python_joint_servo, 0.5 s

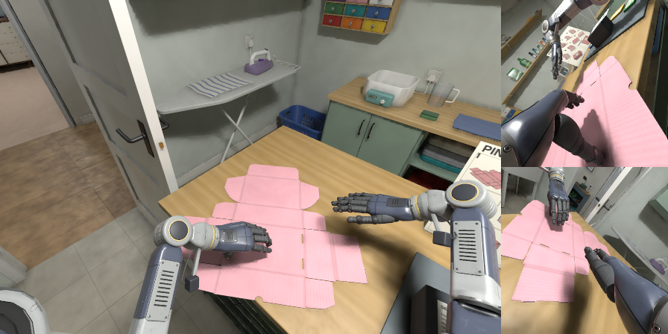R joints 24 45 -15 65 56 -97 -71, 567 -199 936, 4 14 -99, 31 94 15, 30, tips 55 104 74, 27 143 97, 4 153 102, -18 145 98, -40 123 85. L joints 8 5 2 103 50 -83 -80, 450 111 883, 33 -18 -93, -29 91 -28, 96, tips 15 12 123, 21 -106 124, 4 -106 125, -13 -107 121, -29 -104 102. Torso joints 619. Base. Head 14 40. Camera 116 20 1489, 74 19 -65, 24 -97 0
right.servo_j([0.416, 0.785, -0.257, 1.127, 0.979, -1.692, -1.241])
right.gripper.move(0.030)
right.move_thumb(0.055, 0.104, 0.074)
right.move_index(0.027, 0.143, 0.097)
right.move_middle(0.004, 0.153, 0.102)
right.move_ring(-0.018, 0.145, 0.098)
right.move_little(-0.040, 0.123, 0.085)
left.servo_j([0.140, 0.084, 0.032, 1.793, 0.870, -1.446, -1.402])
left.gripper.move(0.096)
left.move_thumb(0.015, 0.012, 0.123)
left.move_index(0.021, -0.106, 0.124)
left.move_middle(0.004, -0.106, 0.125)
left.move_ring(-0.013, -0.107, 0.121)
left.move_little(-0.029, -0.104, 0.102)
torso.move(0.619)
base.move(0.000, 0.000, 0.000)
head.move(0.244, 0.702)

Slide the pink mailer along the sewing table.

right.servo_j([0.416, 0.786, -0.257, 1.125, 0.979, -1.691, -1.241])
right.move_thumb(0.055, 0.103, 0.075)
right.move_index(0.027, 0.144, 0.097)
right.move_ring(-0.017, 0.145, 0.098)
left.servo_j([0.140, 0.085, 0.032, 1.788, 0.870, -1.443, -1.406])
left.move_little(-0.028, -0.104, 0.103)
